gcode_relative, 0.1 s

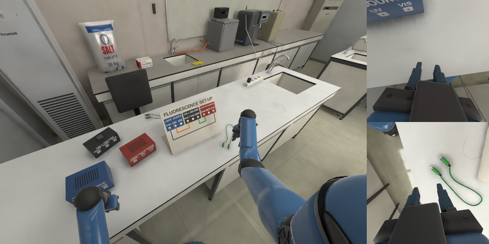R 602 -476 79, 0 0 -100, 94 34 0, 44. L 362 261 83, 14 2 -99, 0 -100 -2, 31. Base. Head -11 43. Camera 112 -16 801, 71 -14 -69, -20 -98 0

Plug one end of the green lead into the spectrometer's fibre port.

T1 G91 G1 X6.9 Y12.7 Z-5.5 A0.0 B0.2 C7.3 S38.1
